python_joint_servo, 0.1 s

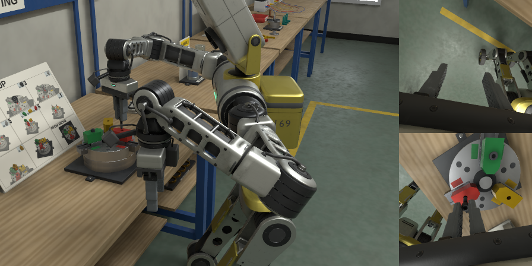R joints 97 32 -79 107 -80 102 -154, 394 -92 177, 0 0 -100, 77 -63 0, 12. L joints 87 99 -56 122 108 -116 19, 260 420 222, 0 0 -100, -13 -99 0, 62. Torso joints 394. Base. Camera 210 1190 725, -4 -90 -43, -100 4 2
right.servo_j([1.695, 0.554, -1.387, 1.872, -1.397, 1.773, -2.680])
right.gripper.move(0.012)
left.servo_j([1.522, 1.724, -0.985, 2.121, 1.878, -2.017, 0.334])
left.gripper.move(0.062)
torso.move(0.394)
base.move(0.000, 0.000, 0.000)

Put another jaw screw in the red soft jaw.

right.servo_j([1.691, 0.552, -1.391, 1.865, -1.397, 1.776, -2.686])
right.gripper.move(0.000)
